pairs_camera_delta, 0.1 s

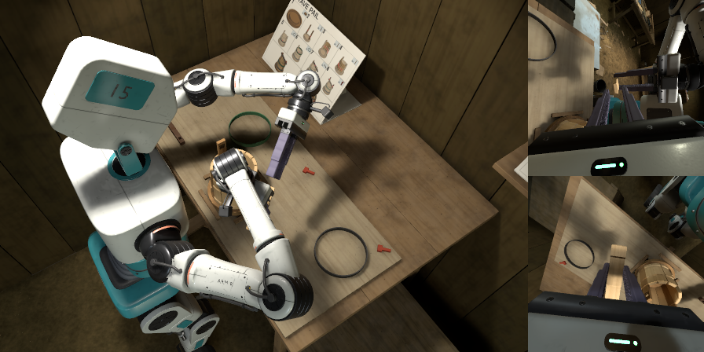R -13 93 1209, 23 45 86, -86 -33 40, 32. L 27 -7 1219, -36 93 -1, -37 -15 -92, 30. Base. Camera 1299, 0 -56 -83

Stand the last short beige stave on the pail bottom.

R: position x=+0 y=+0 z=+0 rotation rx=+0.0 ry=+0.0 rz=+0.1 grip=-32 | L: position x=-3 y=+8 z=-1 rotation rx=+0.5 ry=+0.0 rz=+0.0 | base forward=+0 left=+0 turn_left=+0.0
